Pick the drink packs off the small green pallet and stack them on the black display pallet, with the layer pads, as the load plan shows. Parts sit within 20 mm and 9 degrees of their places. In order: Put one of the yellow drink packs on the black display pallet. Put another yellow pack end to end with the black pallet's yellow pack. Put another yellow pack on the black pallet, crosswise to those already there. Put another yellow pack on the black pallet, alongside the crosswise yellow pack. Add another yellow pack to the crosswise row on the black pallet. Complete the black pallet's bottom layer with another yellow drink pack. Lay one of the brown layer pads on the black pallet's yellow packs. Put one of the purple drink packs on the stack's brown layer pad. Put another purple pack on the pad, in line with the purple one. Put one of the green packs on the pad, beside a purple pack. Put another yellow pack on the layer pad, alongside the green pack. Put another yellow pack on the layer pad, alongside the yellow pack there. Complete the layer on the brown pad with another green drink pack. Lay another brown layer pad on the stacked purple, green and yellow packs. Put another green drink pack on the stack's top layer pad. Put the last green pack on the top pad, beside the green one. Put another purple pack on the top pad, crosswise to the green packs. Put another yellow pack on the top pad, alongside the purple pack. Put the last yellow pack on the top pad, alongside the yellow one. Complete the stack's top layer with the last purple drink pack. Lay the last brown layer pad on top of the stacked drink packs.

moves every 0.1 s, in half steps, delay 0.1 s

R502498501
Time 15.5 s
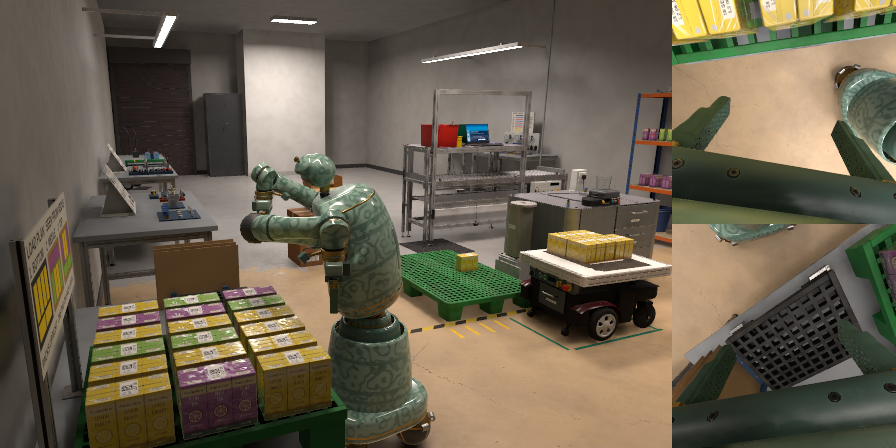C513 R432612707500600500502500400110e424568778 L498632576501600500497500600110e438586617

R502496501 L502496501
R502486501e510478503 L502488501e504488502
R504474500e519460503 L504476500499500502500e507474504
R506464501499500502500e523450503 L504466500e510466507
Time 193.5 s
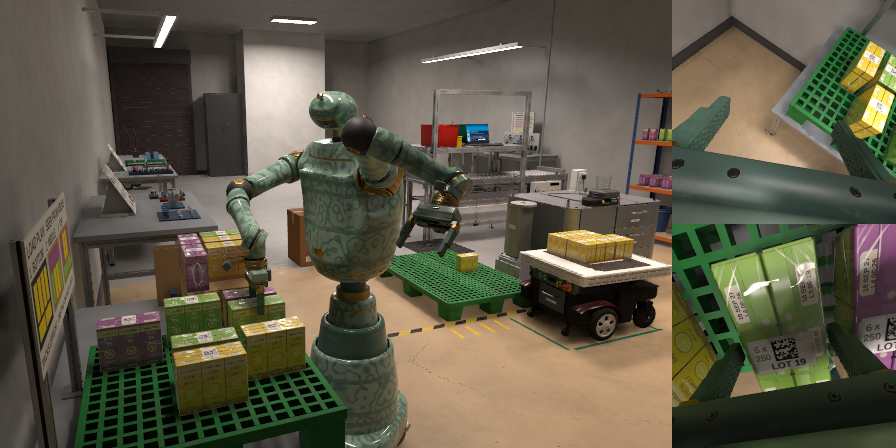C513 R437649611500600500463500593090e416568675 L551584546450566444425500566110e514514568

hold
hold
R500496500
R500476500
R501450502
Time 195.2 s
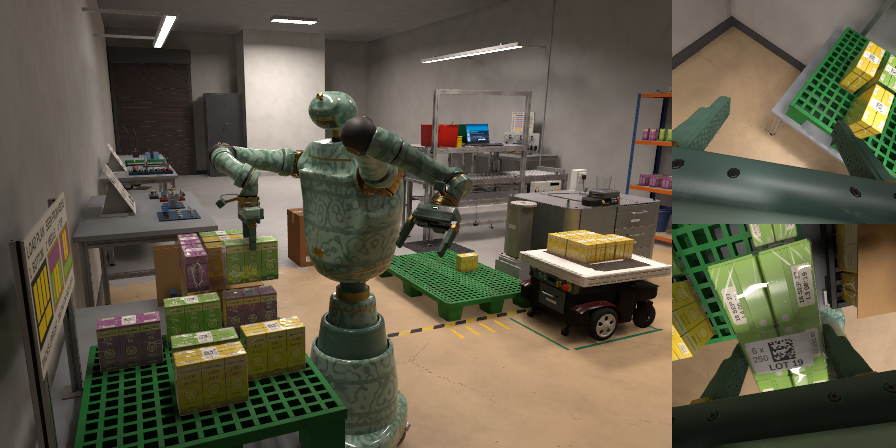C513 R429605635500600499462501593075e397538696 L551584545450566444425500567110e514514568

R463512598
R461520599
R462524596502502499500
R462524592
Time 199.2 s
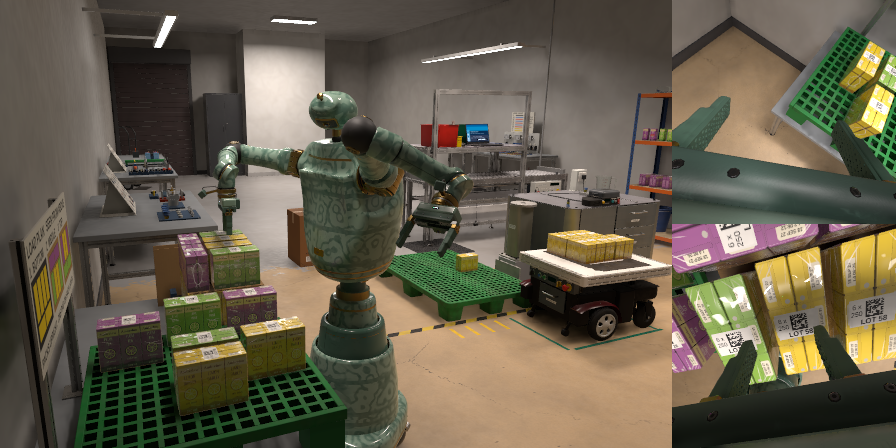C513 R398607695499600499464501593063e396541767 L551584546450566444425500567110e514514568

R446484593503500501490
R447488595
R447492595503500501494
R448494597
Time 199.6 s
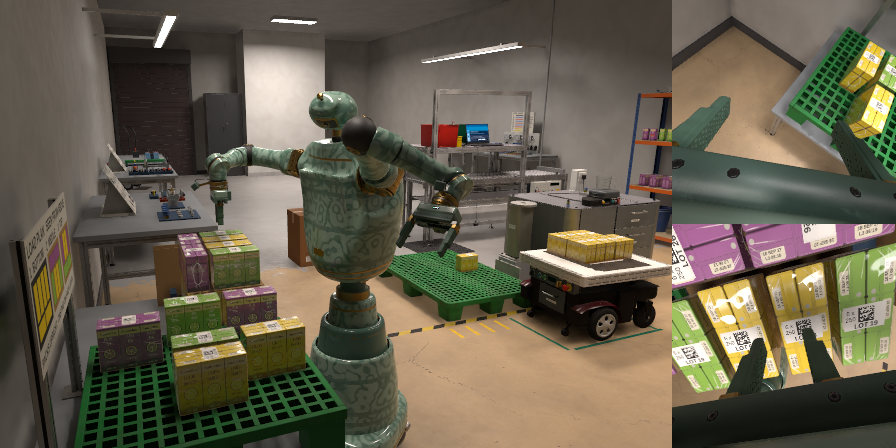C513 R387604714500600499464501593040e407545784 L551584546450566444425500566110e514514568

R452496600
R455498600
R458500601e548528533
R458506603e542528527
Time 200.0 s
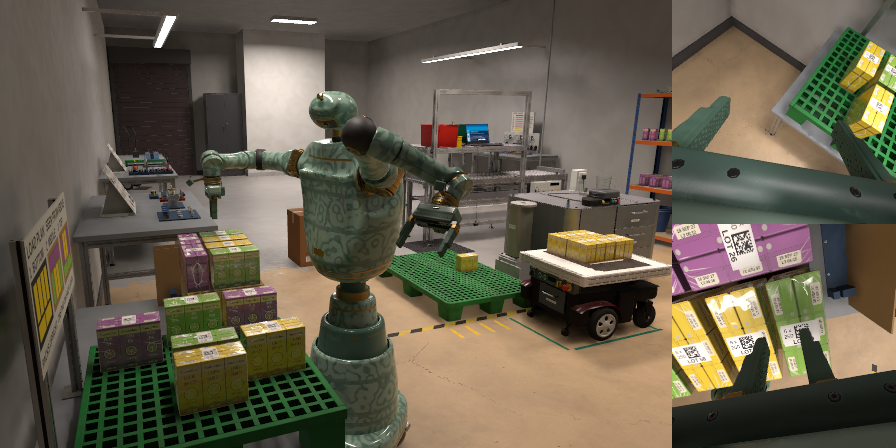C513 R377603735500600499463501593034e418551795 L551584546450566444425500566110e514514568

R463518598e534524520
R469542585
R477566570
R487576543
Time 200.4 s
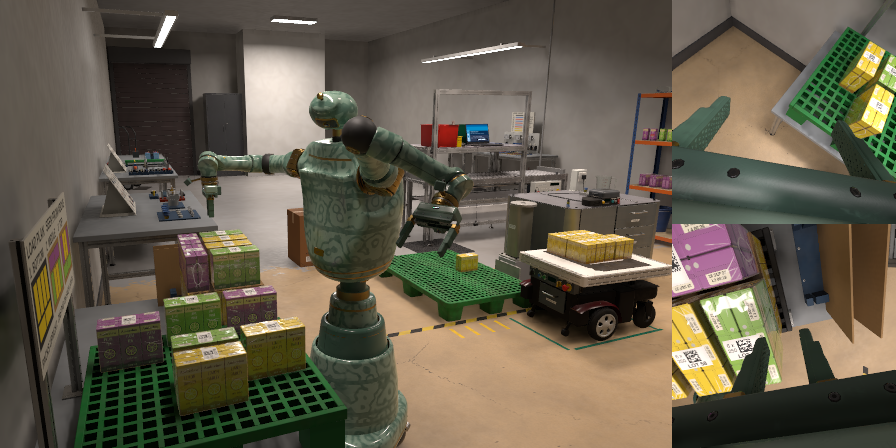C513 R369607755500600499463501593034e426556800 L551584546450566444425500566110e514514568

R497574520
R501558506
R503538501
R502518499
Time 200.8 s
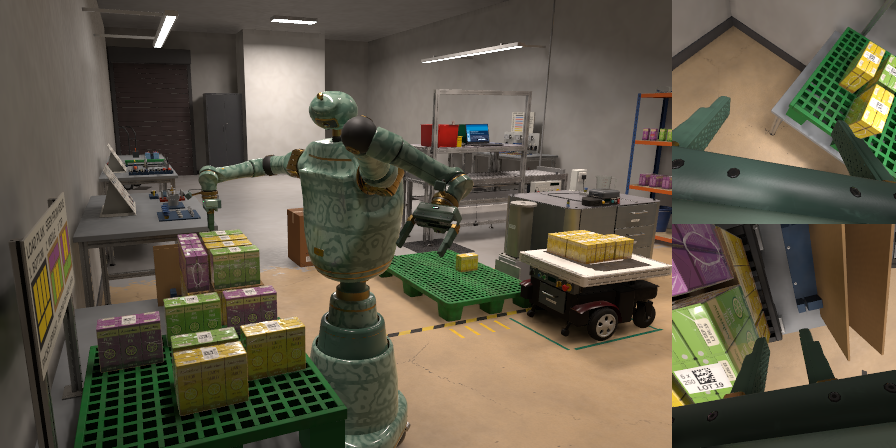C513 R368622761500600500463500593034e428557800 L551584546450566444425500566110e514514568

hold
hold
R484508516
R463520532
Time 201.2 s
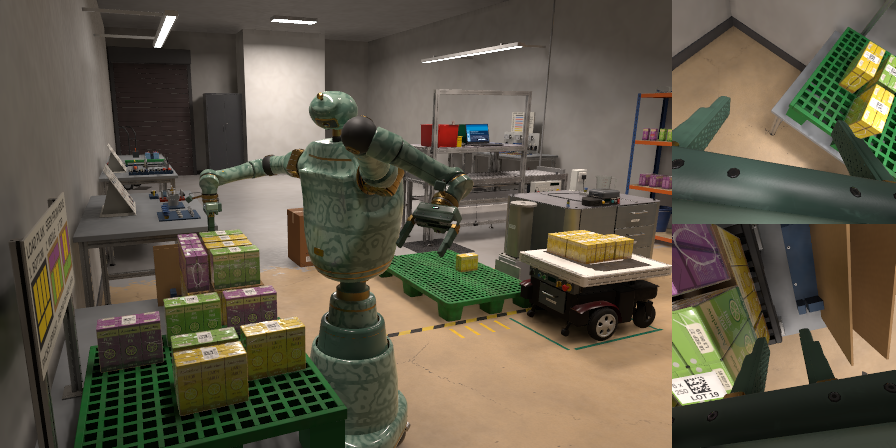C513 R368624760500600500463500593034e427557800 L551584546450566444425500566110e514514568

R439530547499498498500
R424538558
R424542560
R431546554
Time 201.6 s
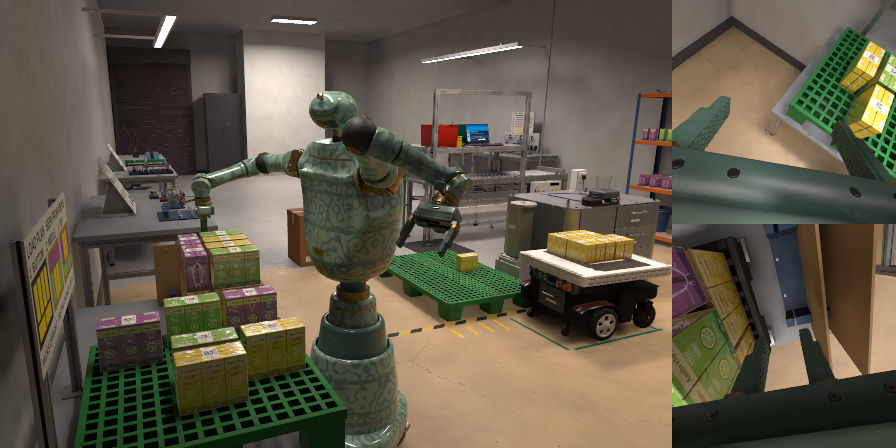C513 R357631770501600499463501593034e420554796 L551584546450566444425500566110e514514568

R454552537e453498455
R476556518e470514466
R492552507
R499538503
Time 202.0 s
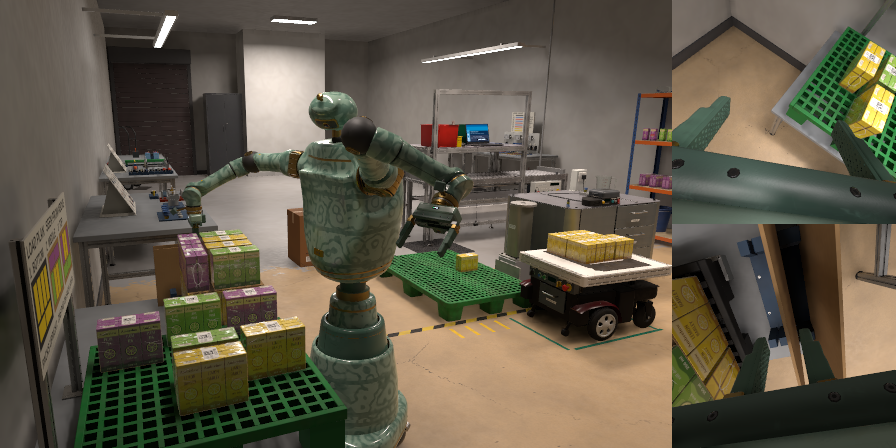C513 R346641778501600500463501593034e409553786 L551584546450566444425500566110e514514568

R501520502
hold
R502500499
R502498499500500500466
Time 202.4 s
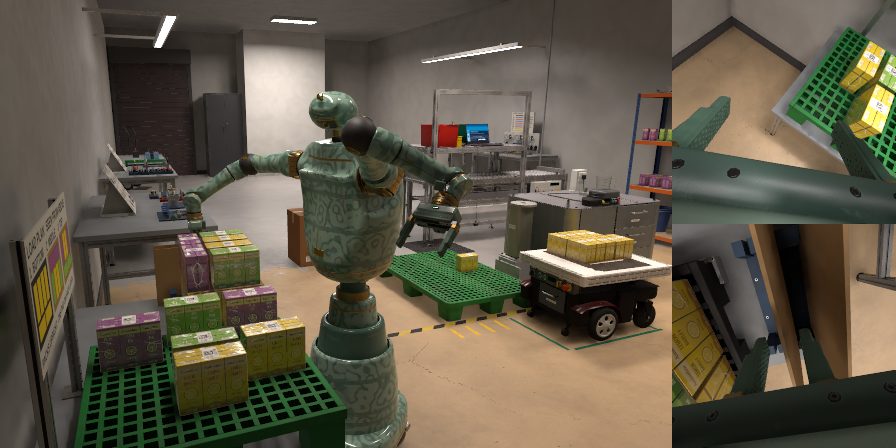C513 R346647778500600500463500593034e407554784 L551584546450566444425500566110e514514568

hold
R500500500
hold
R502496499
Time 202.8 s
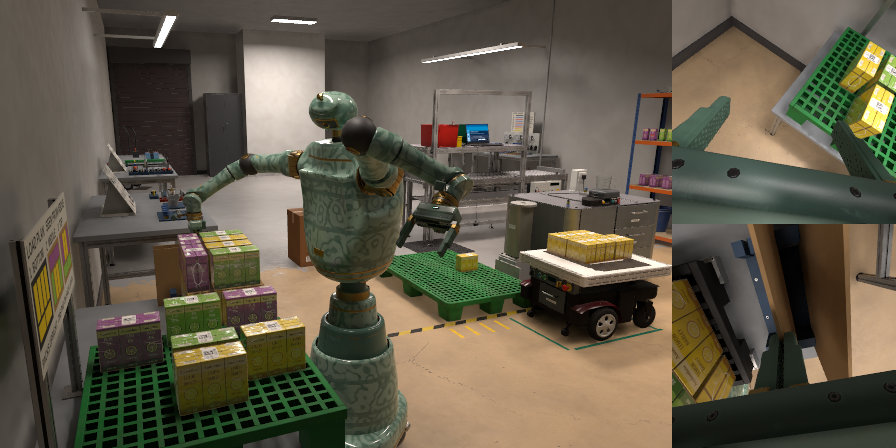C513 R346647778500600500463500593003e407554784 L551584546450566444425500566110e514514568

R502478499
R500456500
R502438499
R502428499
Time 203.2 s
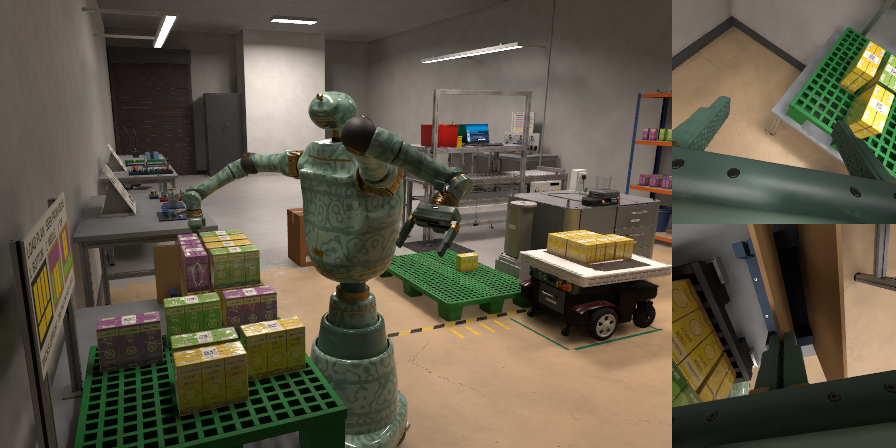C513 R346642779500600501463499593003e409553786 L551584546450566444425501566110e514514568

R502414499
R500402500
R500394500498500501500
R497392504496502502500
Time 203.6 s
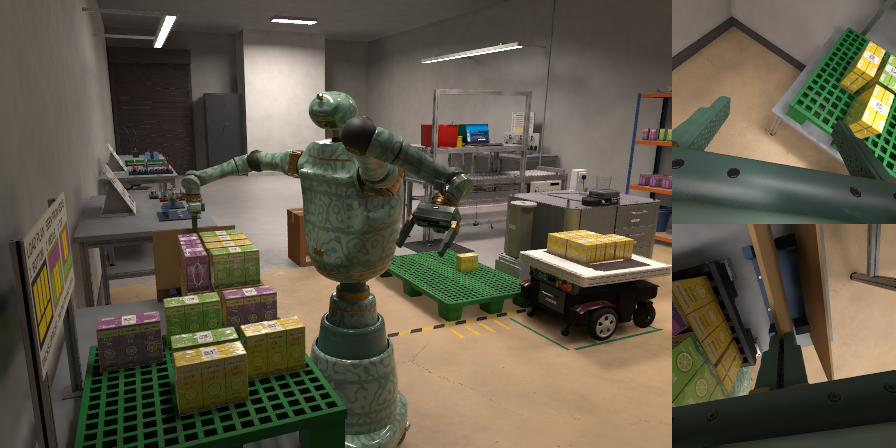C513 R346625778500600500463500593003e415551791 L551584546450566444425501566110e514514568

R490390508491506505500
R484390509489510509500
R480392509485514510500
R479392507485514510500
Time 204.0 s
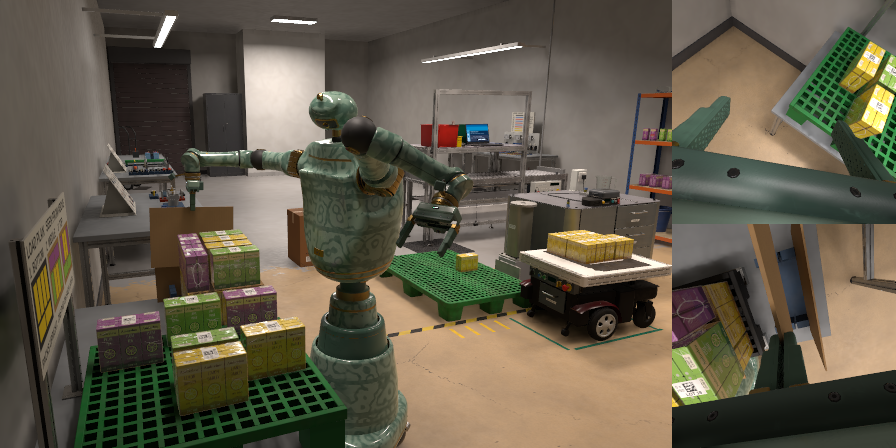C513 R344601779496600494467504594003e417550794 L551584546450566444425501566110e514514568

R475392505484516513500
R470392503485518515500
R467392498484522516500
R463394495483524514500
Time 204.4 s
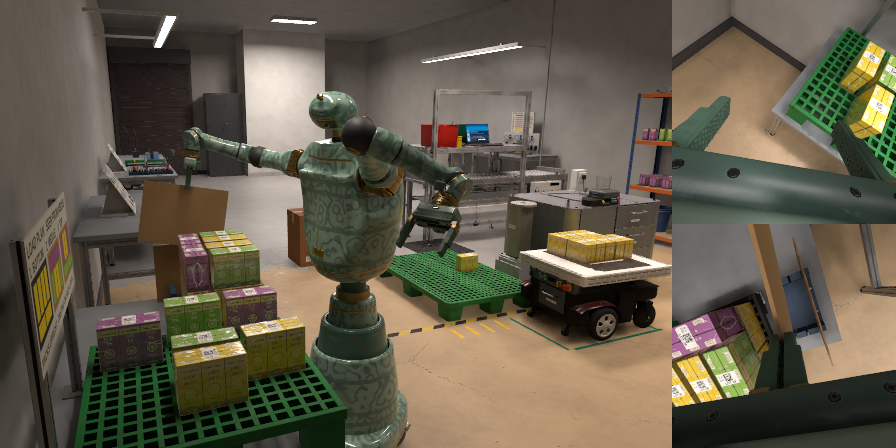C513 R339578781485598484477512597003e415547792 L551584546450566444425501566110e514514568

R460398490483526514500
R460404486483528514500e478458469
R462416480483530514500
R462428477482530512500
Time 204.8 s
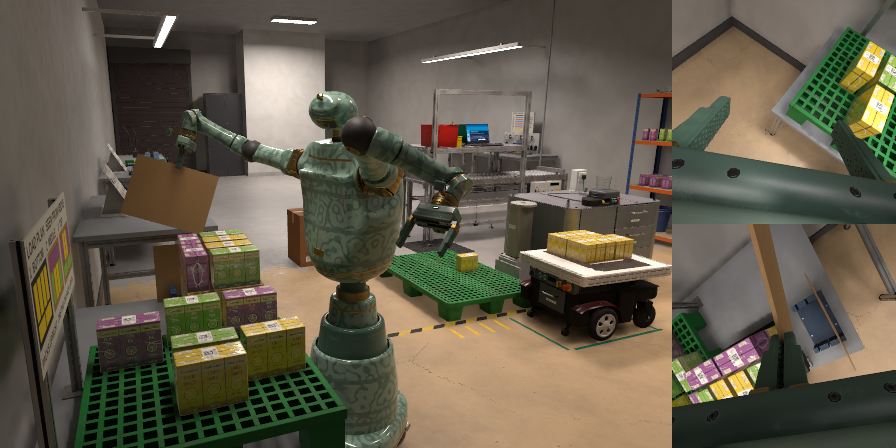C513 R330557779472593476495524597003e410540786 L551584546450566444425500566110e514514568

R465446474482532510500
R468460467482532508500
R473476464481532506500
R479488461480530504500
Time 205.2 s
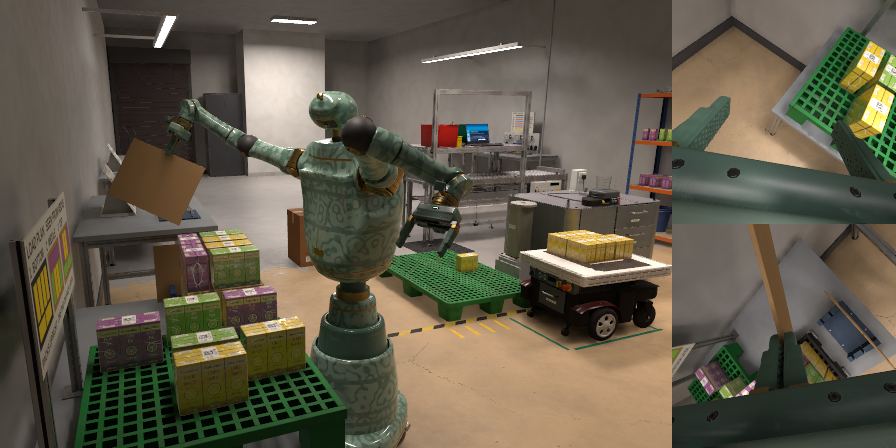C513 R323545773459587472515537592003e407535781 L551584546450566444425500566110e514514568

R485500460478530501500
R488510458475528500500
R495522457473526501500
R502532458471526502500
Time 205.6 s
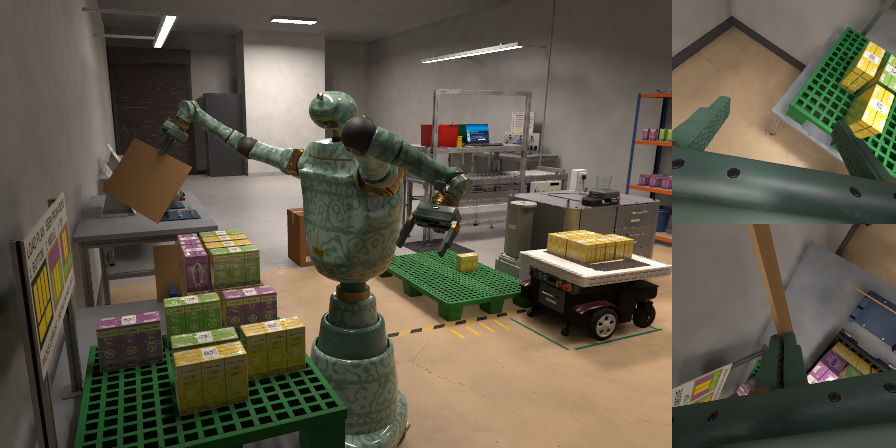C513 R319544764451581469534550579003e407538782 L551584546450566444425500566110e514514568

R509538458470524503500
R514544458470520503500
R521550459468518504500
R524554461466516505500
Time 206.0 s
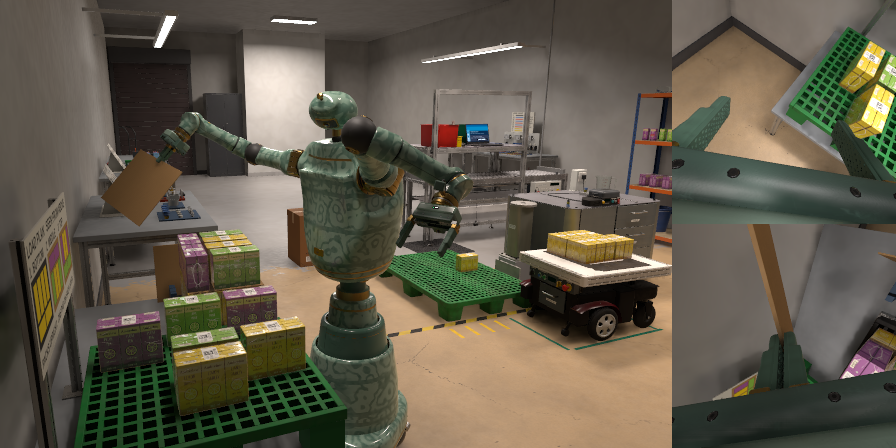C513 R319552755443573463545566560003e413545790 L551584546450566444425500566110e514514568

R529552466469512506500
R527546471474510507500e545520532
R521536479481506506500e534520525
R514524488489502504500
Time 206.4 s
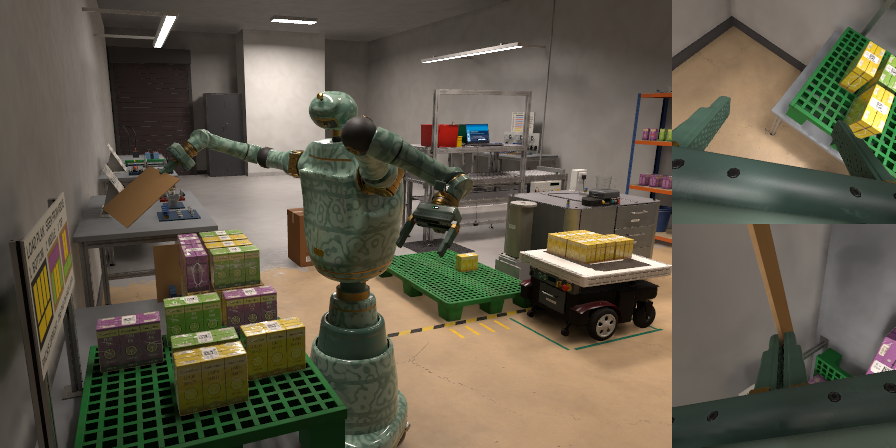C513 R325563747435561455547579539003e424549799 L551584546451566444425501566110e514514568

R509510495495502503500
R504504500
R501498502500500500500
hold
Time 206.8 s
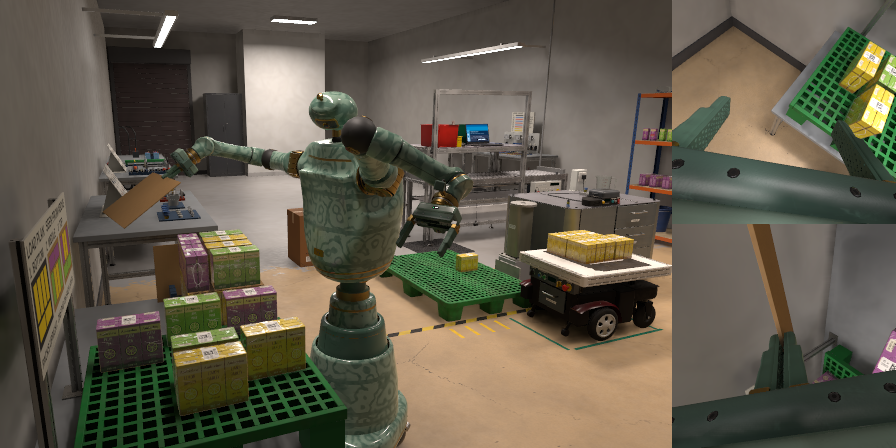C513 R326566746433557453546582533003e427551801 L551584546450566444425501566110e514514568

hold
hold
B499503499
R500500500 B499510496
